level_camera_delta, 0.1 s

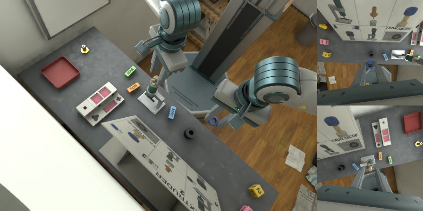R 99 559 326, 0 100 1, -44 -1 90, 38. L 273 540 177, 0 100 0, -85 0 52, 30. Camera 1543, 17 92 36, 98 -18 0

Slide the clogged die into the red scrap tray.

R500510500499523500497 L500500500500500500495
